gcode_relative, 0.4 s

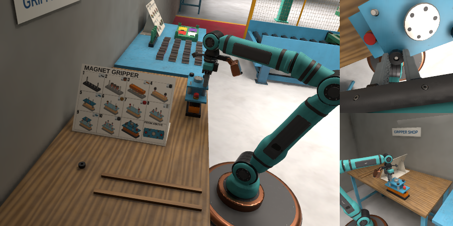R 328 -197 169, -1 -1 -100, -32 -95 1, 24. Base. Camera 623 1075 745, -9 -85 -52, -99 4 11

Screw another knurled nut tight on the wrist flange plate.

G91 G1 X-0.4 Y0.2 Z0.5 A0.2 B0.1 C5.4 S0.3
